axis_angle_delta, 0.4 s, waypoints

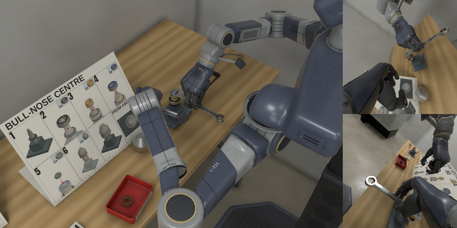R 383 53 126, 3 3 -100, 3 100 3, 13, tips 16 31 124, 24 59 125, 6 59 125, -10 42 56, -22 42 51. L 444 224 182, 28 1 -96, -40 91 -11, 18, tips 17 -24 106, 17 -70 108, 6 -44 75, -10 -40 66, -21 -39 59. Base. Camera -100 815 1077, 41 -53 -75, -79 -61 0

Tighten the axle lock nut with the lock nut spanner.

right position: 0.1 0.3 0.0; rotation: -0.02 -0.01 -1.00 2.3; gripper: 0.0; thumb: 0.2 2.9 -1.2; index: -0.3 -1.5 -0.6; middle: -0.1 -1.4 -0.7; ring: 0.0 0.0 0.0; little: 0.1 0.0 0.0
left position: 0.0 0.0 0.0; gripper: 1.7; thumb: 0.0 0.0 0.0; index: 0.0 -0.1 0.1; middle: 0.0 0.0 0.0; ring: 0.0 0.0 0.0; little: 0.0 0.0 0.0
base: 0.0 0.0 0.0
